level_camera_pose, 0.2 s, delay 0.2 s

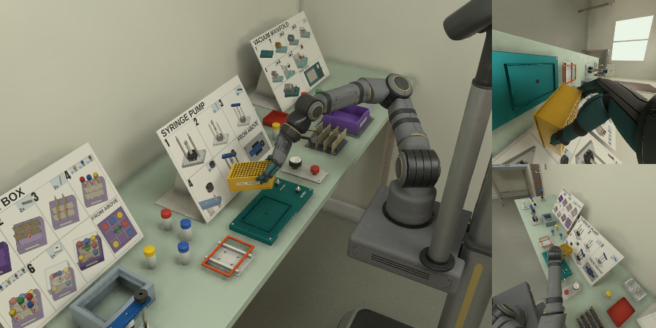R 44 836 1199, -60 78 18, -21 6 -98, 76, tips 13 -9 103, 18 81 105, 4 80 106. Base. Camera 974, 0 56 83, 100 1 0
R511709550440578518479506402076t500500500i500500500m500500500 B500500500

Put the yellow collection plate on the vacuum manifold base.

R513711549432571480537509408062t500512502i500486501m500493500
